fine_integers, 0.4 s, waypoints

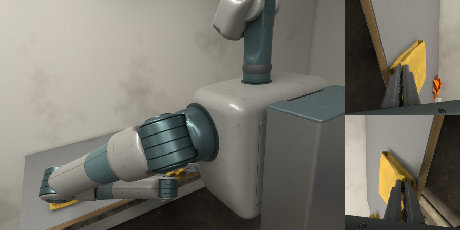R 502 -46 40, 86 21 -46, -47 0 -88, 5. L 502 101 40, 86 -21 -46, 47 0 88, 4. Base. Camera -341 433 665, 84 -43 -34, -48 -87 -8
50186,-4644,4047,-16059,14107,-7382,514,50181,10096,3983,16085,14087,7387,351,0,0,0

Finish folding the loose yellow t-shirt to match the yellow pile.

49943,-4663,3309,-15849,13785,-7560,695,49926,10091,3275,15847,13722,7508,71,-9,2,0
